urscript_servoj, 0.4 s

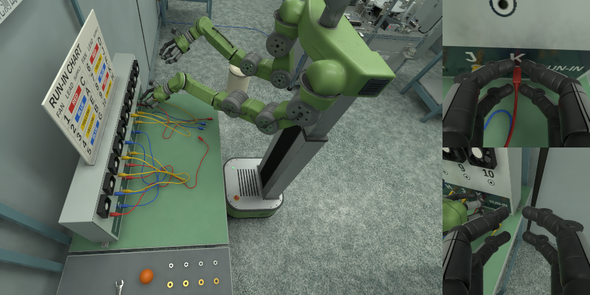R joints 33 -22 96 40 70 -91 69, 619 -345 217, 78 28 -56, 34 -94 -1, 15, tips 18 -16 147, 18 15 147, -18 16 146, -18 -16 147. L joints -39 34 34 19 -28 -57 163, 725 -162 69, 81 1 -58, 1 -100 0, 5, tips 18 12 146, 18 -10 146, -18 -11 146, -18 12 146. Torso joints 701. Base. Camera 472 711 941, -13 -55 -82, -99 7 11
servoj([0.5680, -0.3791, 1.6734, 0.6918, 1.2135, -1.5850, 1.2016]) # right
rq_move(225) # right
set_thumb([0.018, -0.016, 0.147]) # right
set_index([0.018, 0.015, 0.147]) # right
set_middle([-0.018, 0.016, 0.146]) # right
set_ring([-0.018, -0.016, 0.147]) # right
servoj([-0.6870, 0.5982, 0.5876, 0.3369, -0.4911, -1.0035, 2.8462]) # left
rq_move(245) # left
set_thumb([0.018, 0.012, 0.146]) # left
set_index([0.018, -0.010, 0.146]) # left
set_middle([-0.018, -0.011, 0.146]) # left
set_ring([-0.018, 0.012, 0.146]) # left
set_torso([0.701])
set_base([0.000, 0.000, 0.0000])

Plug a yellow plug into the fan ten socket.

servoj([0.5676, -0.3779, 1.6727, 0.6910, 1.2131, -1.5847, 1.2015]) # right
set_thumb([0.018, -0.016, 0.146]) # right
set_index([0.018, 0.015, 0.146]) # right
set_middle([-0.018, 0.015, 0.146]) # right
servoj([-0.6885, 0.5854, 0.6026, 0.3415, -0.4845, -1.0112, 2.8432]) # left
rq_move(225) # left
set_thumb([0.018, 0.016, 0.146]) # left
set_index([0.018, -0.015, 0.147]) # left
set_middle([-0.018, -0.015, 0.147]) # left
set_ring([-0.018, 0.016, 0.147]) # left
set_base([0.000, 0.000, 0.0001])
